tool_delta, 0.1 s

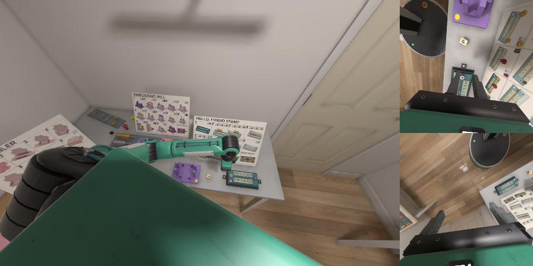R 528 331 36, 0 100 0, -88 0 48, 110. L 129 682 307, 1 100 1, 14 -1 99, 30. Base. Head 29 52. Camera 825, 0 78 62, 100 0 0

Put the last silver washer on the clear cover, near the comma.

R500500500500500500500 L544505476501500501498 B500500500
